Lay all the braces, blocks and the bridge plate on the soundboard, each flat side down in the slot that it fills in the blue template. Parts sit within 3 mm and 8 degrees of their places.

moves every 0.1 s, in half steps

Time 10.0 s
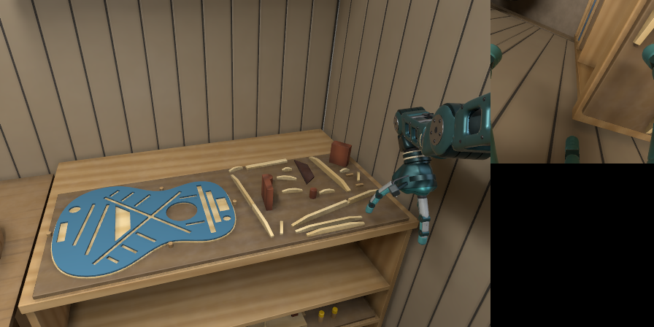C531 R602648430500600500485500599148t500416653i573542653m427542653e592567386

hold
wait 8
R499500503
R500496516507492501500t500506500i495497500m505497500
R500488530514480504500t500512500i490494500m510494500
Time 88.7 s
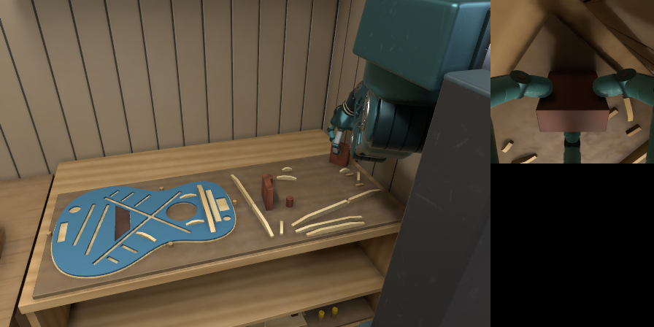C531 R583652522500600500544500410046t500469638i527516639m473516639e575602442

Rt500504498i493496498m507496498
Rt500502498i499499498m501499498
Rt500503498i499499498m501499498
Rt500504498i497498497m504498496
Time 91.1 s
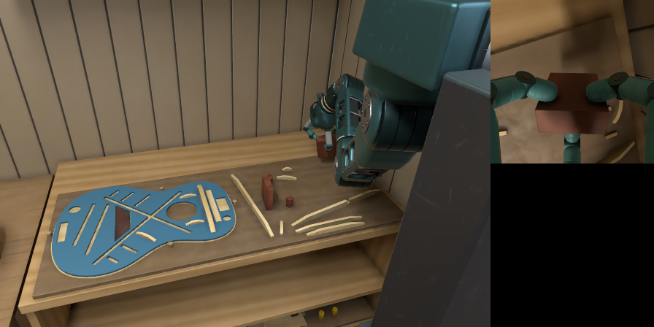C531 R566641516519593530590496457035t500475635i521512635m475514636e566615433

R449494478526418460500
R451494477527418458500
R452494476527418458500
R452496476527420458500
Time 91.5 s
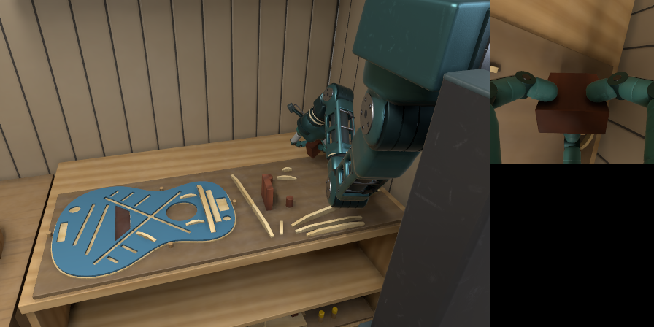C531 R555639511518577561594468513035t500475635i521512635m475514636e560623424

R452496476528422455500
R452496476527422453500
R452498476525424454500
R452498476524424452500
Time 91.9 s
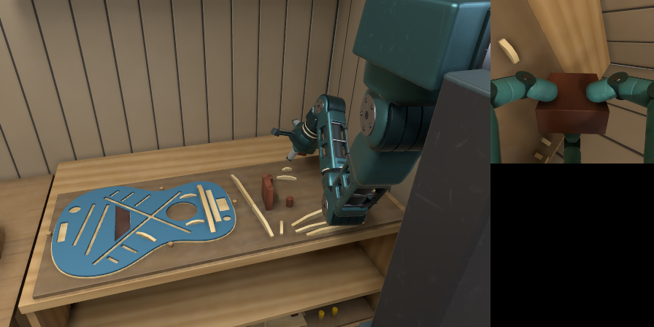C531 R544638507500559580557434549035t500475635i521512635m475514636e557629415

R451496474525424450500
R452496472525426450500
R451498470523426451500
R451498470520426450500
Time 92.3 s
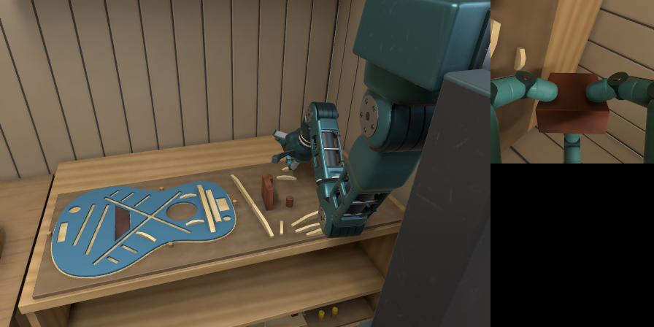C531 R534637501477550583505415552035t500475635i521512635m475514636e555632409

R451498470519426448500
R449498466518426446500
R448500465516426446500
R447502463514424447500
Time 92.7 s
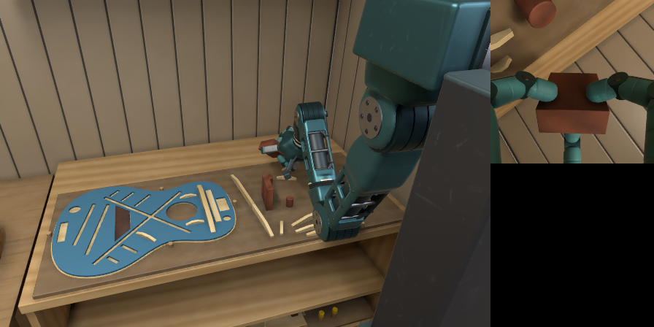C531 R521637493451555567442422522035t500475635i521512635m475514636e551632407

R447502463512424448500
R446504461511424446500
R446504461508422445500
R445504459507422446500
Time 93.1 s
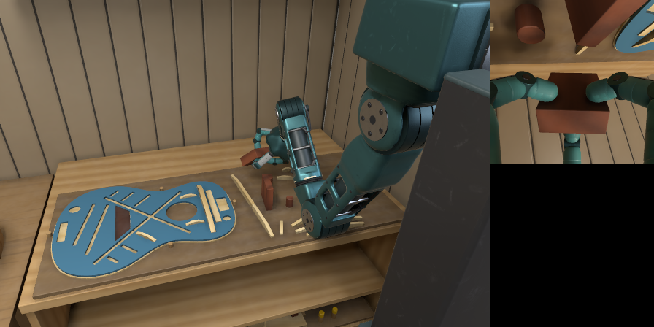C531 R511638485445571544417448480035t500475635i521512635m475514636e545631408

R446508457505422447500
R447508454505422447500
R446510452502422446500
R444510449499422445500
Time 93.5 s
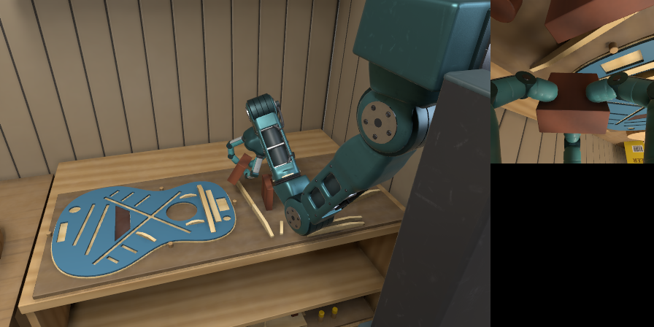C531 R498641473464592514434485427035t500475635i521512635m475514636e536628409

R444514444498424444500
R444516444498430446500
R449518448499442453500
R467522466499464469500
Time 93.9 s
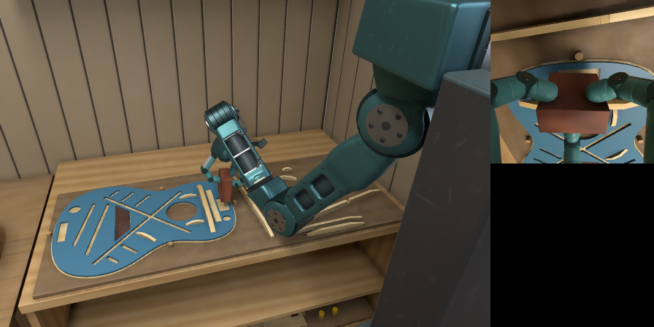C531 R488645461497600503473502404035t500475635i521512635m475514636e525626406

R486524483501484486500
R497514495
R499504498500498500500
R500500500
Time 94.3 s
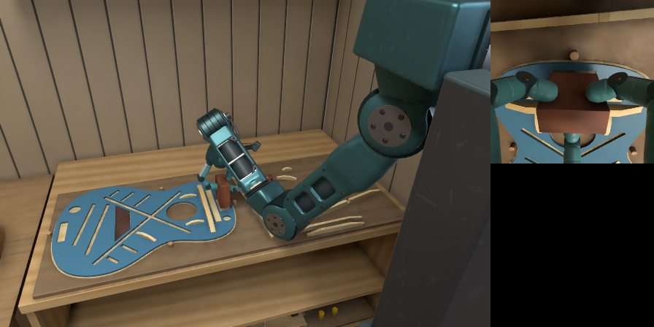C531 R487648460501600503478504403035t500475635i521512635m475514636e524626404

hold
R500500500
R500500500
R498502501499500498500
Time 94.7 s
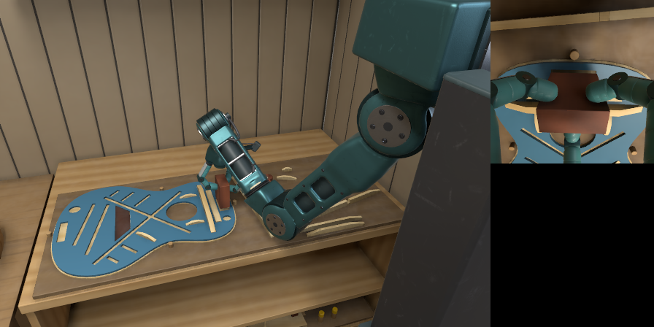C531 R487648460501600503478503403035t500475635i521512635m475514636e524626404

R498504501
R498504501
R500508500
R500508500
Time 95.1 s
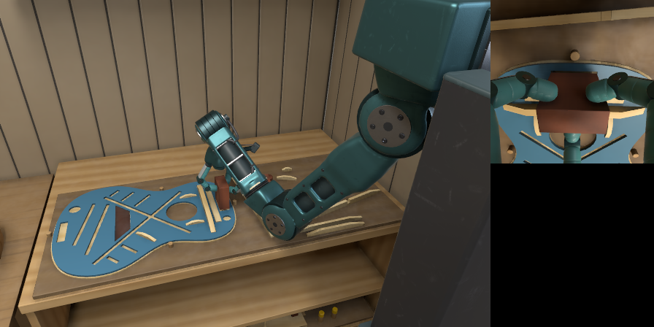C531 R486650460502600503478503403035t500475635i521512635m475514636e524626404

R500508500
R500506500
R502504499
hold
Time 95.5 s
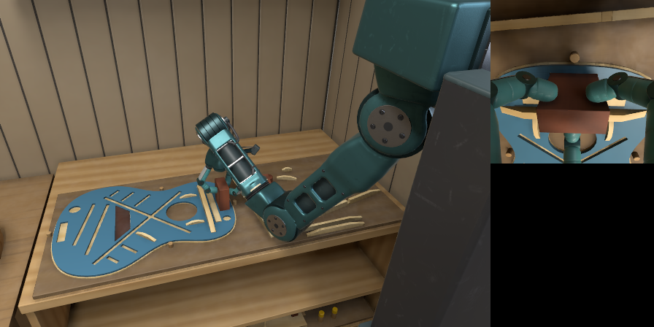C531 R486651460502600503478503403035t500475635i521512635m475514636e524627403

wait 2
Rt500501499i498499498m507496497
Rt500497501i502501501m502499500
Rt500493503i507504503m497502502
Rt500492503i509505504m495503503
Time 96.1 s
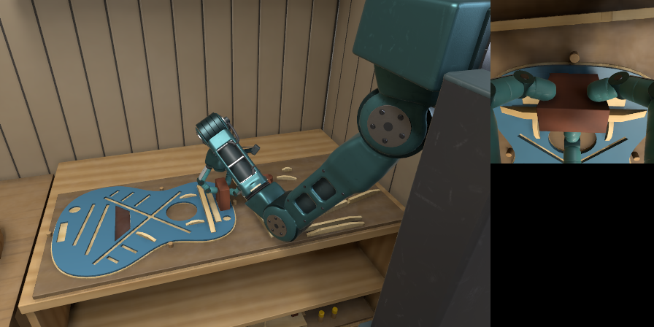C531 R486651460502600503478503403037t500474636i522513635m475514637e524627403

R500500500t500493502i508505503m495503502
Ri504502501m497502501
R500488500
R500466500t500500501
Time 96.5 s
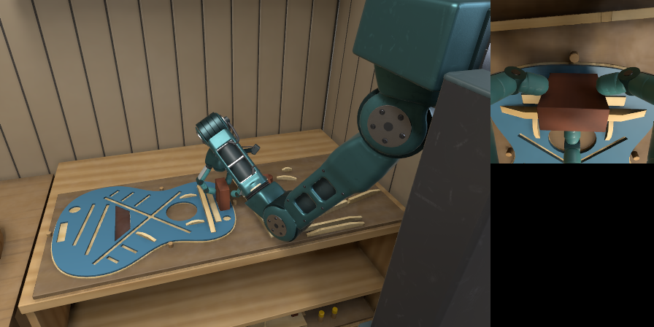C531 R486651460502600503478503403052t500465638i530517639m470517639e524626403

R518452508499506498500
R550452525499516498500
R584464540499526498500
R609480552498534497500
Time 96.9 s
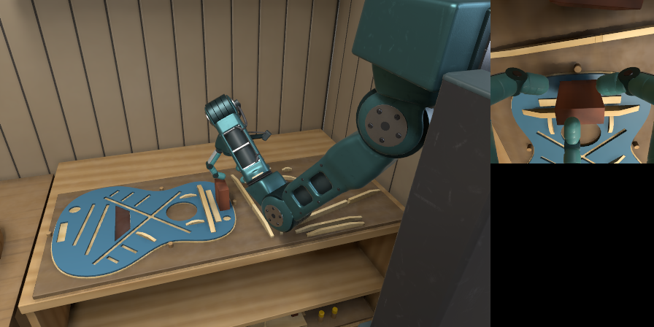C531 R496640465503600502467503406052t500466639i530517639m470517639e525624409

R621492557495538496500
R623500557495538496500
R623506557498538497500
R624508559498538497500
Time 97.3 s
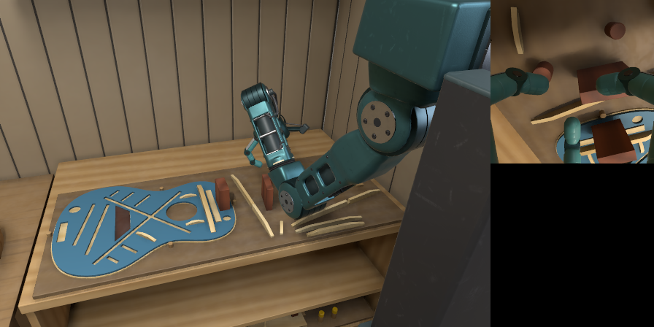C531 R523640477505600498441502419052t500466639i530517639m470517639e535623418

R624512559498538497500
R623514557496538497500
R622514558496538497500
R621512557498538497500
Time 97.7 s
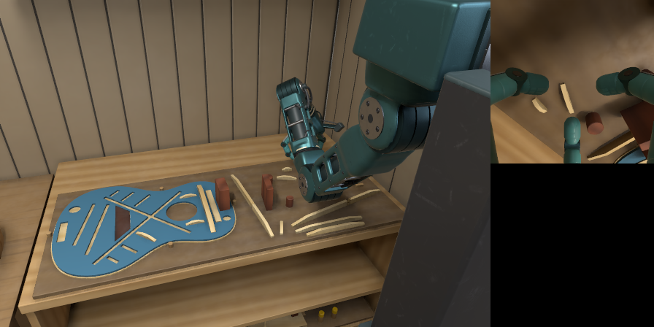C531 R551643490505600493421500439052t500466639i530517639m470517639e546619427

R620514555498538497500
R617518554496538497500
R606520551499534498500
R590520544499528498500
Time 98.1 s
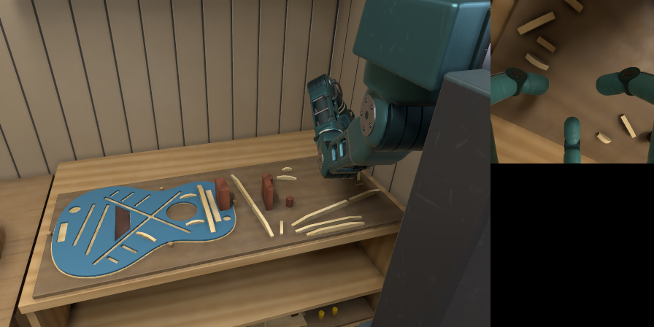C531 R576647501504599489407499464052t500466639i530517639m470517639e558610438

R567518534499520498500
R542518522502514499500
R520514512502508499500
R507506505
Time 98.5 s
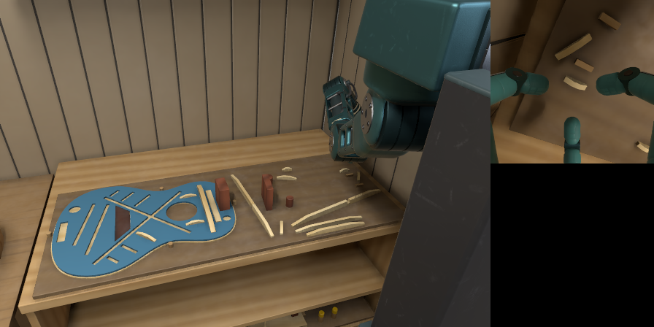C531 R587650506503599488403499475052t500466639i530517639m470517639e564603443

hold
hold
hold
R498502501500496500500t500506497i495497498m505497498
